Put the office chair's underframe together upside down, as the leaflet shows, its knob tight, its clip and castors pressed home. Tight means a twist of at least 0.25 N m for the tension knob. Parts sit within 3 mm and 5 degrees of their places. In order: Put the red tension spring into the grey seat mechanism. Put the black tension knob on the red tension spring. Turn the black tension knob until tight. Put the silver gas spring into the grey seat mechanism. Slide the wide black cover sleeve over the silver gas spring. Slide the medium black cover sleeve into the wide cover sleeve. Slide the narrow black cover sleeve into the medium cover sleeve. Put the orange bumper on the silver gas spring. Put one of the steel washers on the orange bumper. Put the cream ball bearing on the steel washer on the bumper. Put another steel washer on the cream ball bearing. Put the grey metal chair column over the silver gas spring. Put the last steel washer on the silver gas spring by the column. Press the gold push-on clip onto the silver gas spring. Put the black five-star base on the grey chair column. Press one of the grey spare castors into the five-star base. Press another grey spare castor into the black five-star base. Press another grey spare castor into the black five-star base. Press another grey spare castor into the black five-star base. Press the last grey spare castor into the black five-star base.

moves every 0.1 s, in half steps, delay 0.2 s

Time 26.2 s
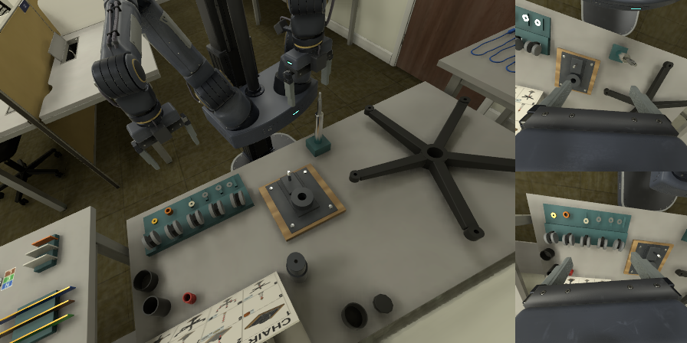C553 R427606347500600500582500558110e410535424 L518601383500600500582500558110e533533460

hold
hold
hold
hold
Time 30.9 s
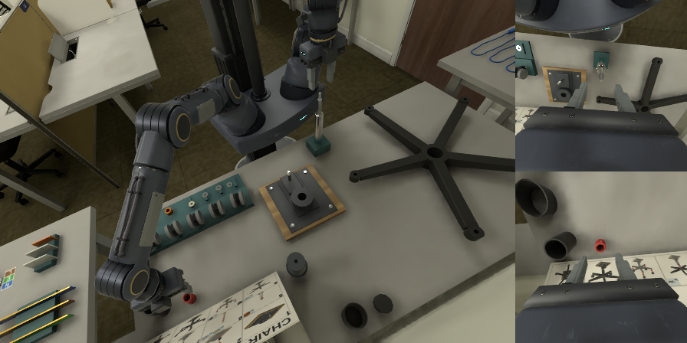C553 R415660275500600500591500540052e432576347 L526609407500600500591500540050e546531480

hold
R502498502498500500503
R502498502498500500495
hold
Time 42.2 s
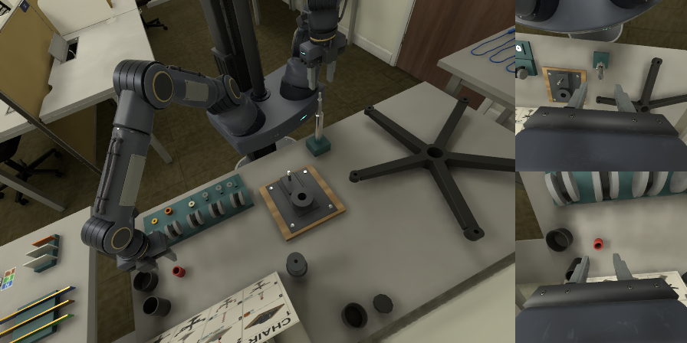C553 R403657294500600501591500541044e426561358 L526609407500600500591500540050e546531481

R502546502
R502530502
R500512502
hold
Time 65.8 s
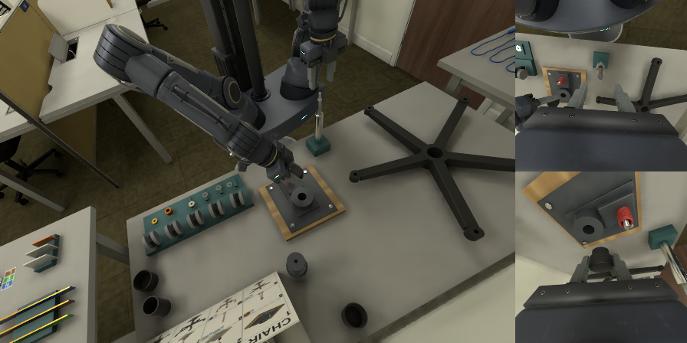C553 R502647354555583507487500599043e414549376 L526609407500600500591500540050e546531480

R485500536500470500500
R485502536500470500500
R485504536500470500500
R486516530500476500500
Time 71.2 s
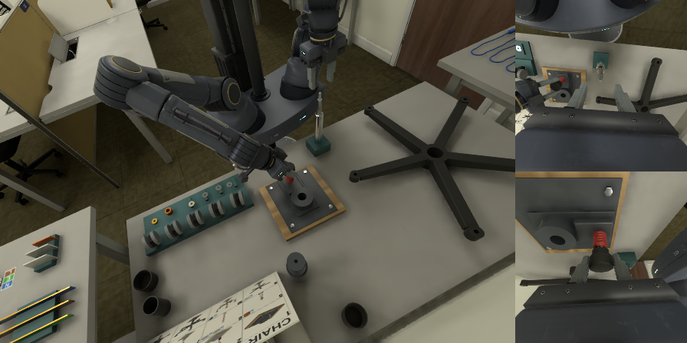C553 R497657366548584527452500588043e410559367 L526609407500600500591500540050e546531480

hold
R500498502498492502500
R500498502495484503500
R500498502495476505500
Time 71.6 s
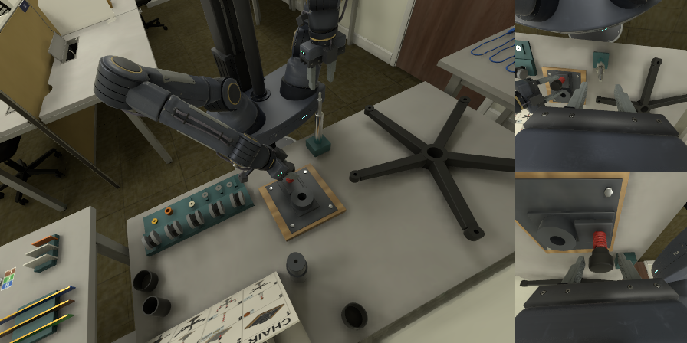C553 R497657366548584527451500587062e411559367 L526609407500600500591500540050e546531480

R497498504493470507500
R497498504493468507500
R497498504493466507500
R500498502493466507500
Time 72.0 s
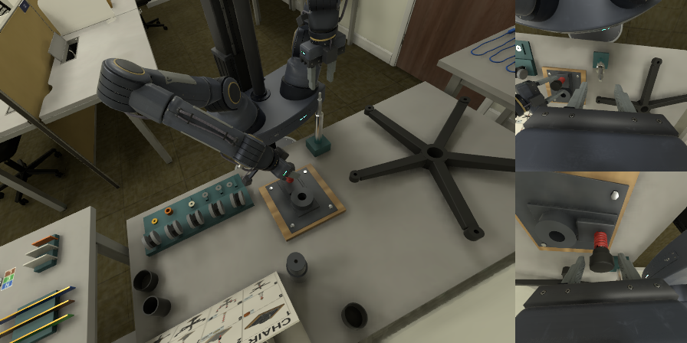C553 R497657366539587531436501576062e414560364 L526609407500600500591500540050e546531480

R500498502491466506500
R498500502491468506500
R498500502491466506500
R498500502491468504500
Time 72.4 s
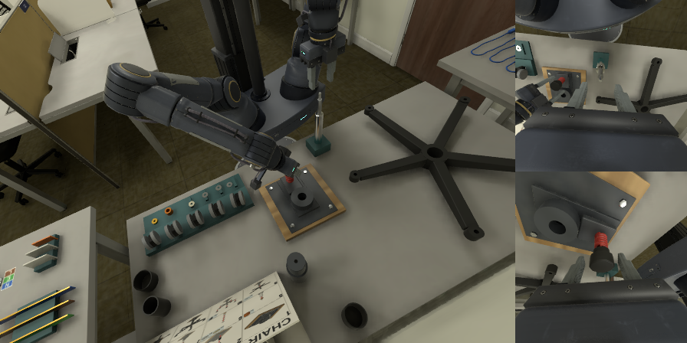C553 R496657366526590534418501558062e418561361 L526609407500600500591500540050e546531480

R498498502489466504500
R498498502489466504500
R498500502491468504500
R500500502491468502500
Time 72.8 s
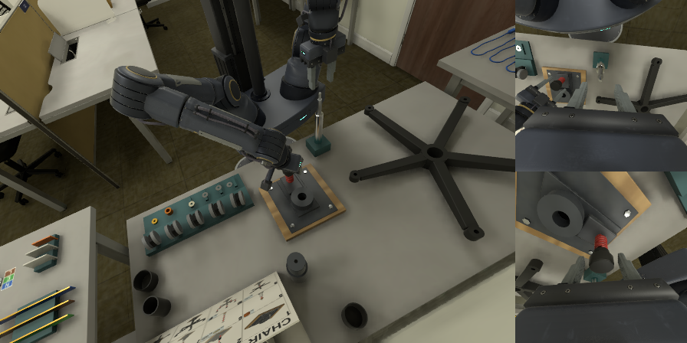C553 R496657366514594533406502535062e423561359 L526609407500600500591500540050e546531480

R500500502489466502500
R498498502487466502500
R498498502490468500500
R498498500490466498500
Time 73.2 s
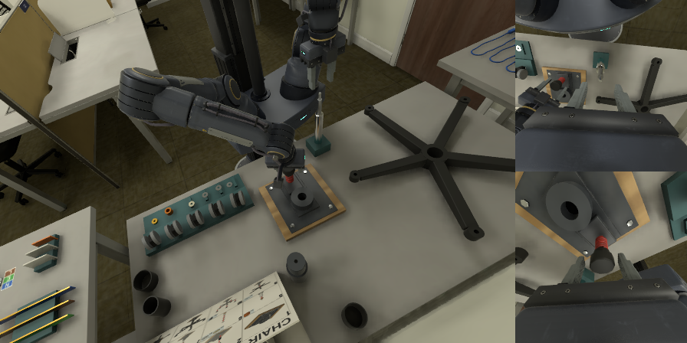C553 R496657366504596528401501511062e426562357 L526609407500600500591500540050e546531480

R500500500490466498500
R500500502488468498500
R500498502488468498500
R500498500490466498500e505504497
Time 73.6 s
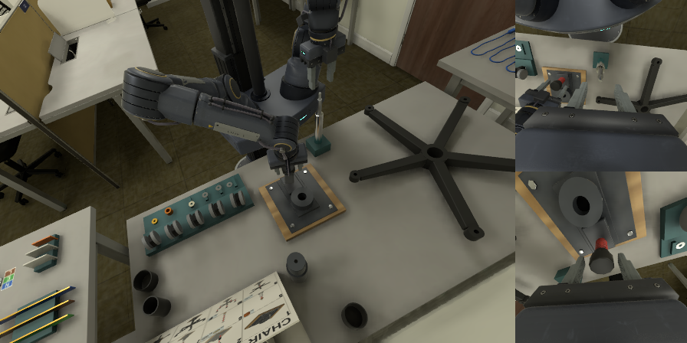C553 R495657366499598521401502485062e428561357 L526609407500600500591500540050e546531480

R500498498490468498500
R500500498491468496500
R500498500491466494500
R500498502491466494500
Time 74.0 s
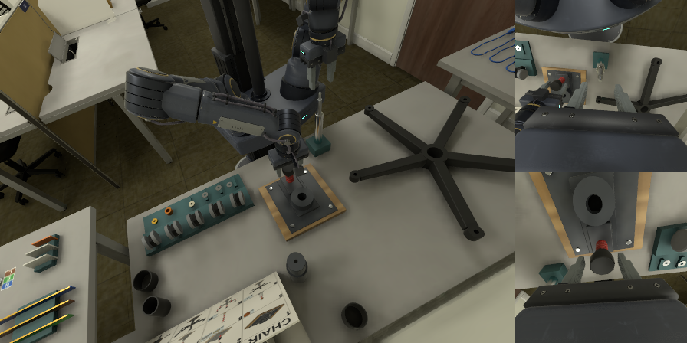C553 R495657365496599512408501461062e429561357 L526609407500600500591500540050e546532481

R500500502491468494500
R500500500491468494500
R500498500491470494500
R500498500493476495500
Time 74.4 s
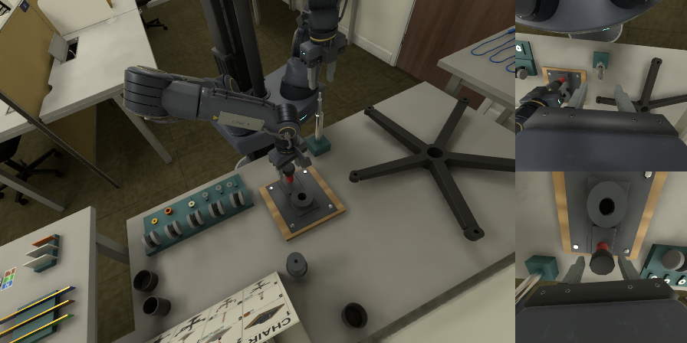C553 R495658365498600505421502439062e428561358 L526609407500600500591500540050e546532481

R500498502496484497500
hold
hold
R500500502
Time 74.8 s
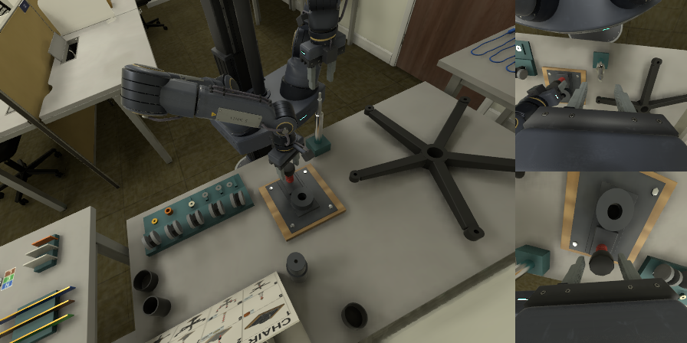C553 R495657365501600501431501427062e427560358 L526609407500600500591500540050e546532481

hold
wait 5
R498500502498500500497
R495500503498498500497
R496500501
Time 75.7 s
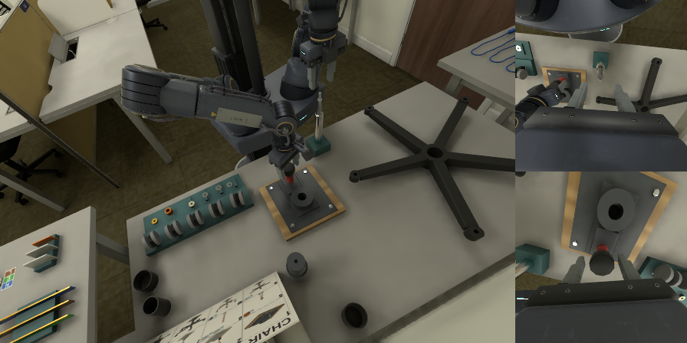C553 R495658365501600501431501427062e427560358 L526609407500600500591500540050e546532481

R498500502500500500497
hold
R500500502500500500497
hold
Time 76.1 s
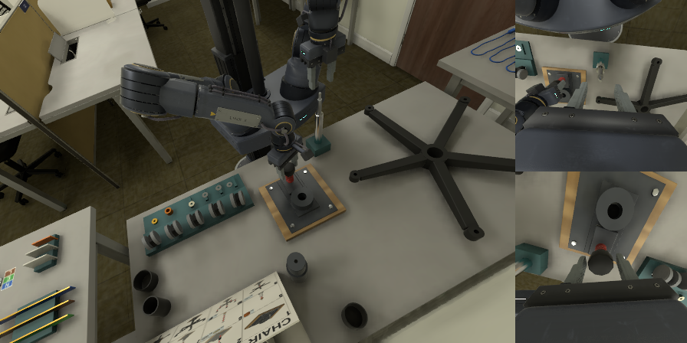C553 R494658365501600500432500427056e427560358 L526609407500600500591500540050e546532481

R500500502500500500497
hold
R500498502500500500497
hold
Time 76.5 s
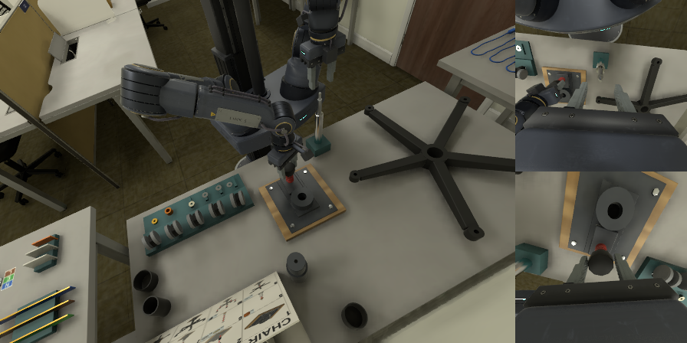C553 R494658365501600500432501427050e427560358 L526609407500600500591500540050e546532481

R500498502500500500497
hold
R500498502500500500497
hold
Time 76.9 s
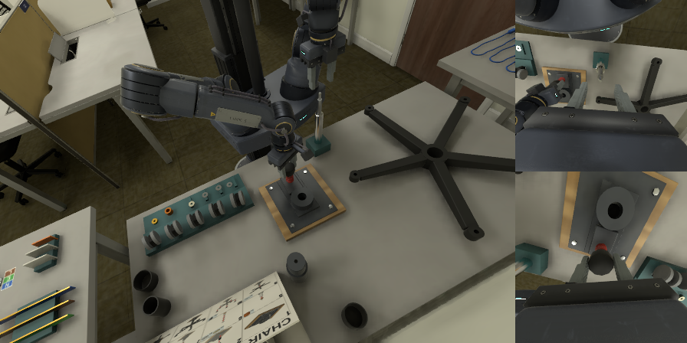C553 R495658365501600500432501427043e427560358 L526609407500600500591500540050e546532481

R500498502498500500497
R500498502498500500497
R500498502500500500497
R500498502500500502497
R500498502500500502497
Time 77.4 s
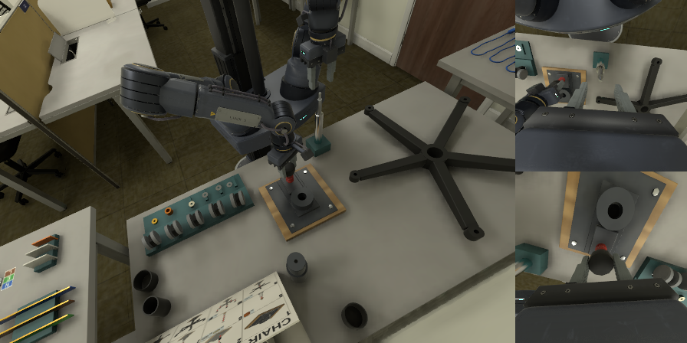C553 R495658365501600500432500427043e427560358 L526609407500600500591500540050e546532481

hold
R500498502500500500497
R500498502500500500497
R500500502500500500497
R500502502500500500497e499506494
R500504502500500500497
R500504502500500500497
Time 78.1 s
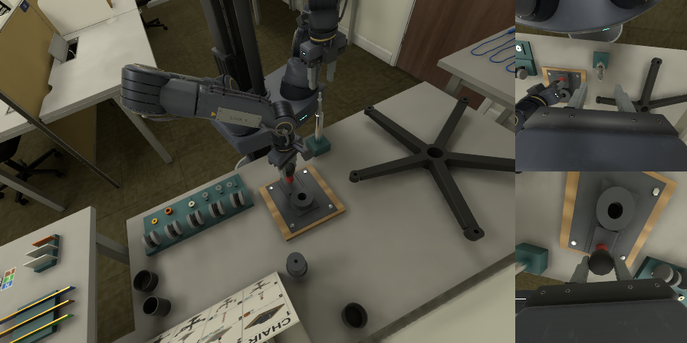C553 R495658365500600500432500427043e427561358 L526609407500600500591500540050e546531481

hold
hold
R500504502500526500500
R500504502500556500500
R500504502500578500497
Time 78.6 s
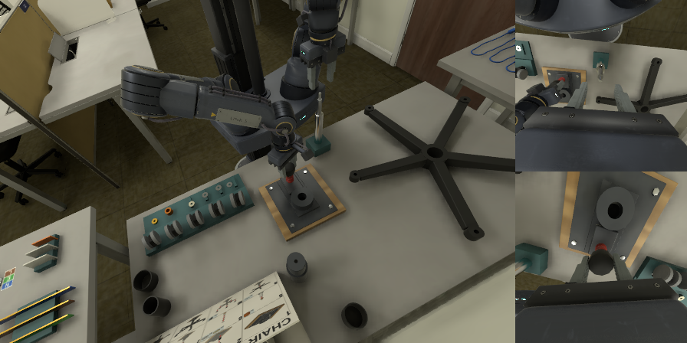C553 R495658365500600500430500428043e427560358 L526609407500600500591500540050e546531480

R500504502500590500500e512484510
R500504500500598500500
R500504500500596500497
R498504500500596500500
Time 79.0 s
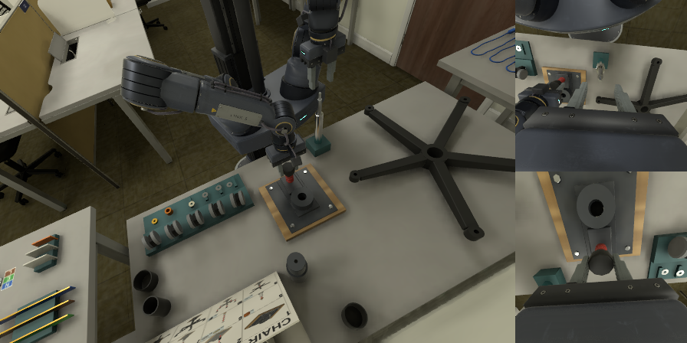C553 R495658365500600500402500479043e430556361 L526609407500600500591500540050e546531480

R498504500500596500500
R498504502500596500500
R498502502500598500500e512488512
R498502502500596500500
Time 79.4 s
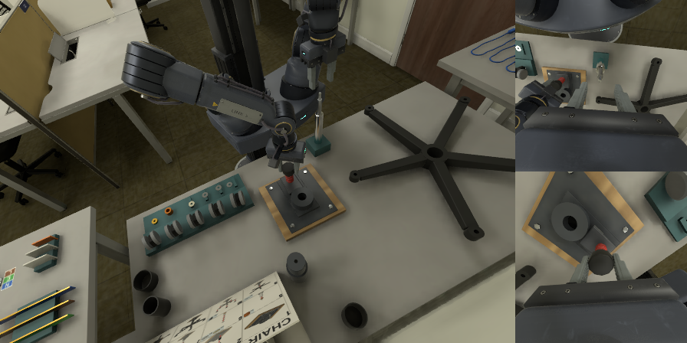C553 R495658365500600500412500548043e433552365 L526609407500600500591500541050e546531480

R496502501500596500500
R496502501500596500500
R496502501500596502500
R496502501500594502500
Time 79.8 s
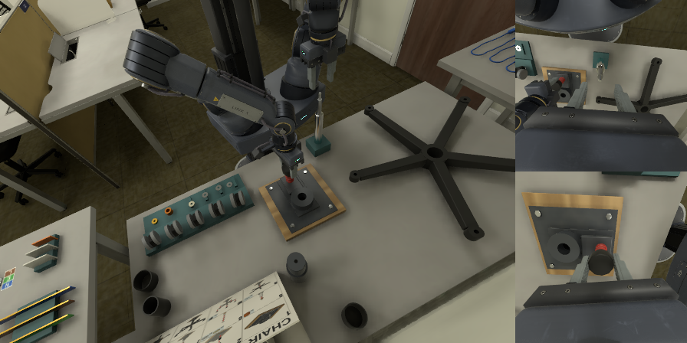C553 R495658365501600500465501594043e435548368 L526609407500600500591500541050e546531480

R495502503500596500500
R495502503500598500500e510492510
R495502503502596500500
R495502505502596500500
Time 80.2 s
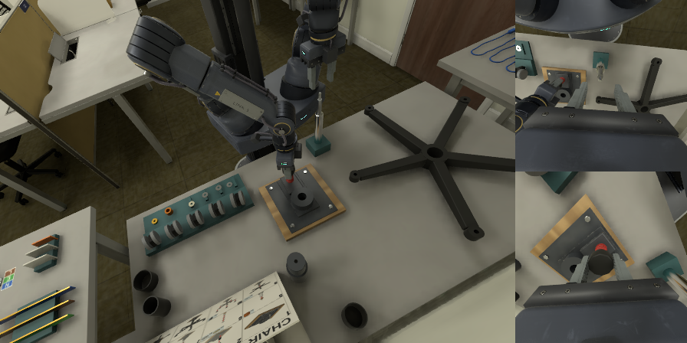C553 R495658365501600499534501594043e438546371 L526609407500600500591500540050e546531480

R495502505502596500500
R497502506502598500500
R497502508502598500500
R497502508502596500500
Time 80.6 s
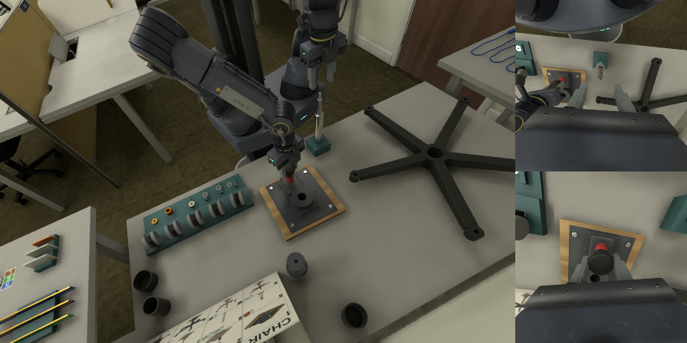C553 R495658364500600499587500549043e441543374 L526609407500600500591500540050e546531480

R499502508502598500500
R499502508502596498500
R499502506502596498500e509496508
R501502506502596498500
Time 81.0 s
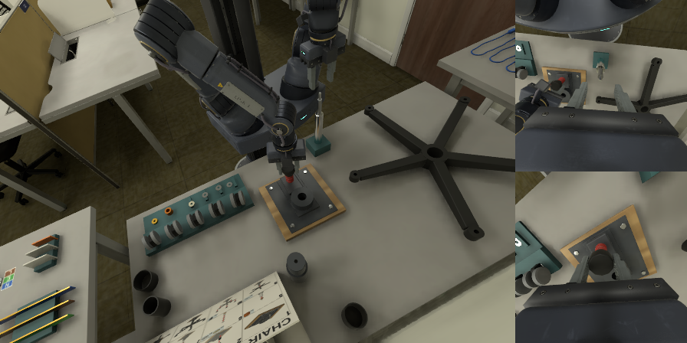C553 R495658364500600499599500488043e443542377 L526609407500600500591500540050e546531480

R501502506500594500500
R501502506500576500500
R501500506500554498500
R501500506500530498500
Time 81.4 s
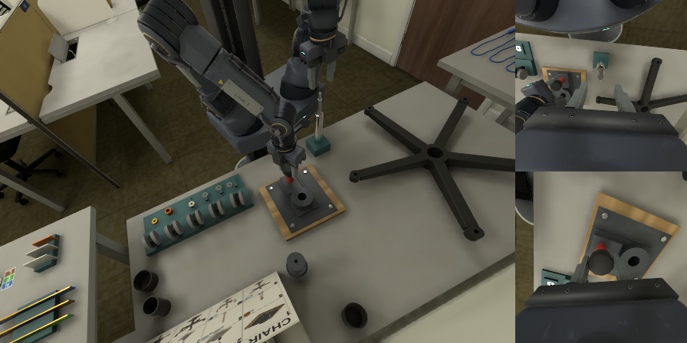C553 R494658365499600499564500423043e446540380 L526609407500600500591500540050e546531480

hold
hold
hold
hold
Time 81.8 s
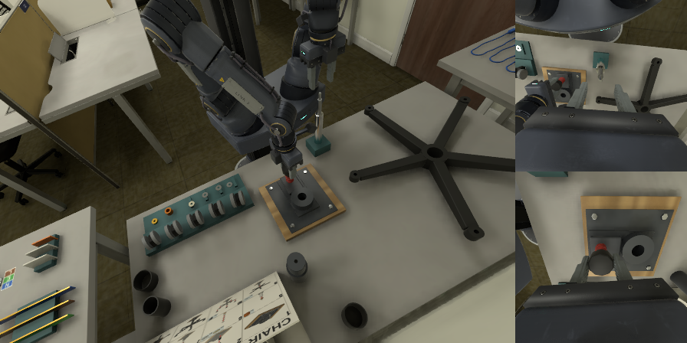C553 R494658365500600499548500412043e447539381 L526609407500600500591500540050e546531480

hold
hold
hold
R501500506500500500514
R501500506500500500511
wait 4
R500500500
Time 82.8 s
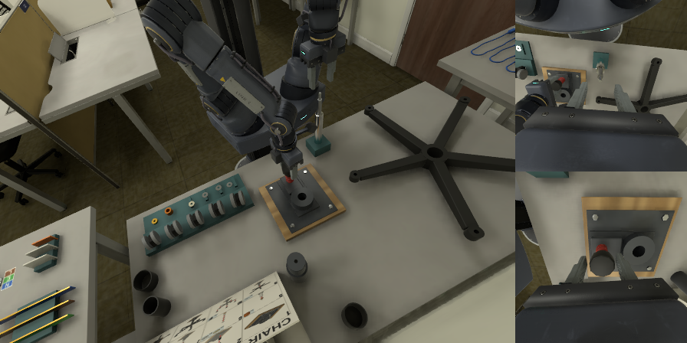C553 R495658365500600500548500412054e447539381 L526609407500600500591500540050e546531481

hold
R500498502500498500500
R500498502500476500500
R500498502500450500500
R500500500500428500500
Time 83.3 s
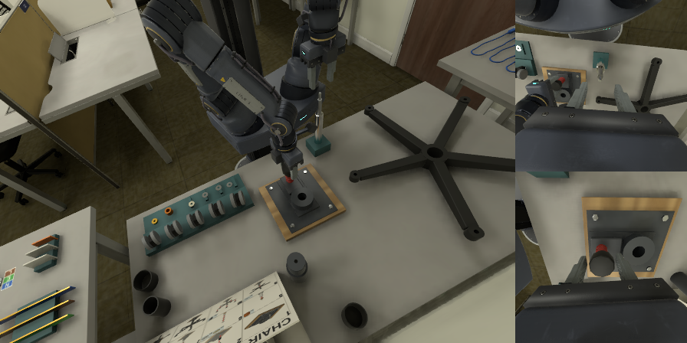C553 R495658365500600500551500414054e447540381 L526609407500600500591500540050e546531480

R500500500500414500500
R500498502500408500500e483510481
R500498502500406500500
R498500502500408500500
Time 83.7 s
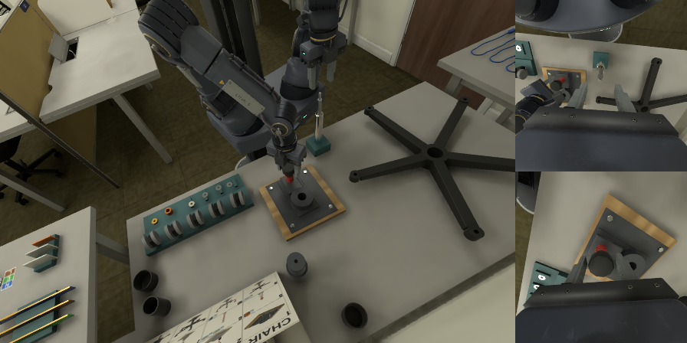C553 R495658365500600500593500462054e444541378 L526609407500600500591500540050e546531480

R498500502500406500500
R498498502500408500500
R500498500500406500500
R500500500500406500500
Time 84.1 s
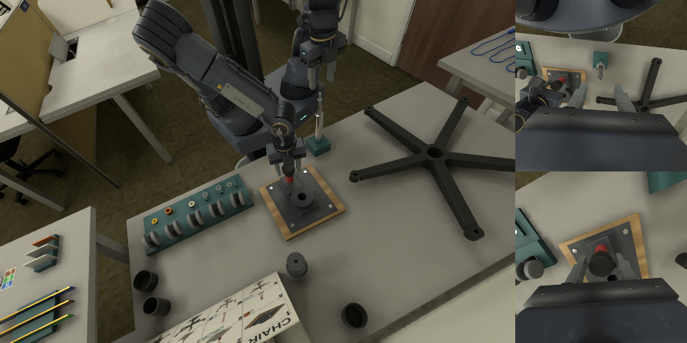C553 R495658365500600500595500530054e441543375 L526609407500600500591500540050e546531480

R500500500500406500500
R500500502500406500500e485514483
R500500502498406500500
R500498502498406500500
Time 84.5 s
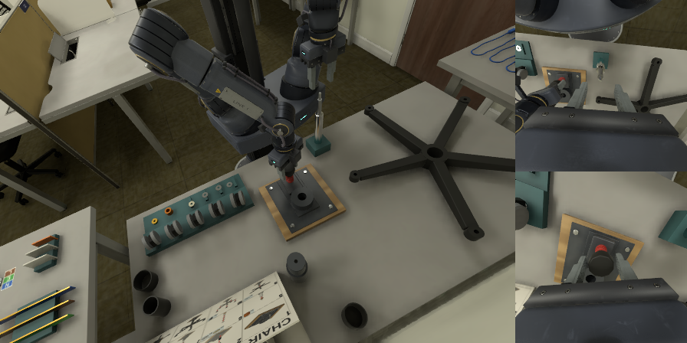C553 R495659365500600500553500584054e439545372 L526609407500600500591500540050e546531480

R500498502500408502500
R500498502500406502500
R500500502500408500500e485516481
R498500502500406500500
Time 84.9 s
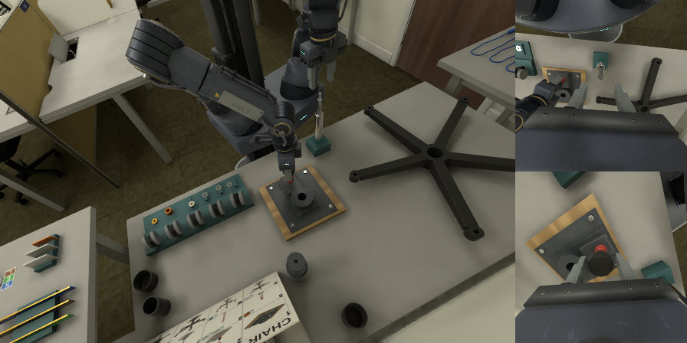C553 R495659365500600500486500599054e436548369 L526609407500600500591500540050e546531480

R500498502500406500500
R500498502500406500500
R500498502500408500500
R500498502498406500500e485520481
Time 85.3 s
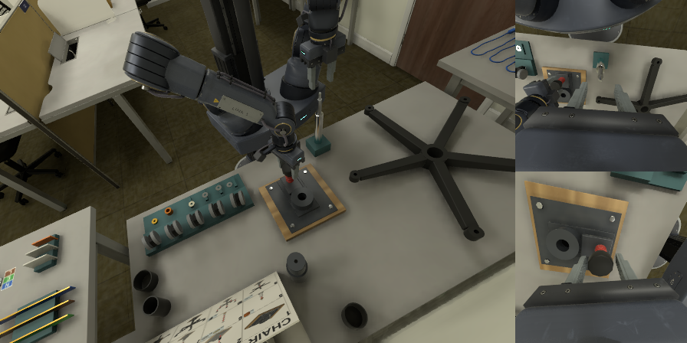C553 R495659365500600500426500567054e433551365 L526609407500600500591500540050e546531480

R500500502500406500500
R500500502500406500500
R500498502500408500500
R498498502500406500500
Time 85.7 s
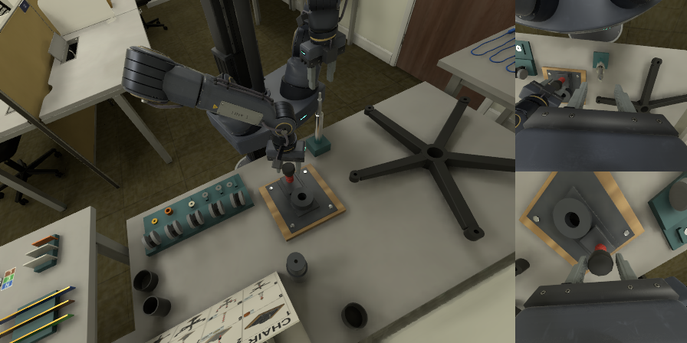C553 R495659365500600500400500503054e430555361 L526609407500600500591500540050e546531480

R500498502500408500500
R500500502500408500500e487526481
R502500502500406500500
R500500500500408500500
